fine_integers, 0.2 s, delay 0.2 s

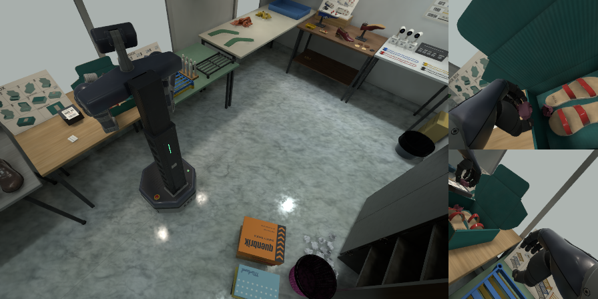R 441 -333 949, 45 21 -87, 78 37 50, 50, tips 15 14 124, 21 80 125, 4 79 125, -13 80 121, -27 82 109. L 525 84 946, 3 1 -100, -99 -12 -3, 37, tips 15 -17 124, 21 -68 125, 4 -70 126, -13 -64 121, -28 -65 109. Base. Camera -930 407 1976, 36 -47 -80, -75 -66 5
44064,-33278,94903,14923,23633,6271,5023,1477,1397,12406,2081,7955,12509,430,7886,12503,-1290,8013,12135,-2741,8173,10931,52486,8380,94558,-23308,20670,-310,3702,1540,-1730,12413,2111,-6842,12492,388,-7021,12564,-1263,-6383,12146,-2801,-6536,10934,0,0,0

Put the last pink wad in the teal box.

44078,-33306,94887,14917,23635,6263,5024,1486,1393,12376,2004,7909,12504,440,7880,12478,-1288,8021,12133,-2794,8219,10937,55848,1113,93477,-23911,19965,-351,2146,1549,-2447,12375,2111,-6443,12492,388,-6422,12464,-1263,-6183,12146,-2801,-6436,10934,1,-4,-1
